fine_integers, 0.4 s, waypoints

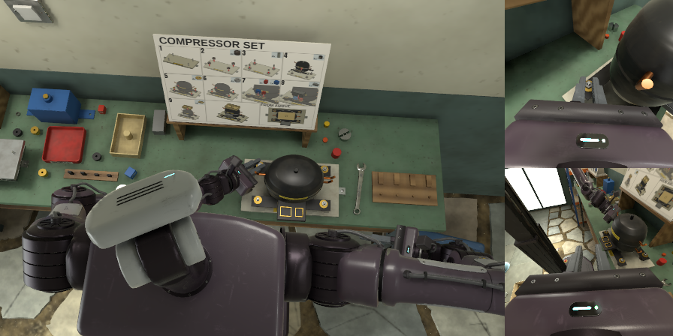R 175 -368 250, 19 90 -40, 98 -21 0, 24. L 435 -101 56, 57 -62 -53, -74 -68 1, 12. Base. Camera -10 -103 1339, 32 2 -95, 5 -100 0
17454,-36792,25032,-16891,-13711,-11030,2395,43536,-10121,5571,22475,-9808,12380,1179,0,0,0

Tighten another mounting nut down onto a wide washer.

17482,-36780,25031,-16893,-13711,-11025,2395,43661,-10199,5586,20365,-12263,11269,0,-3,-20,-3
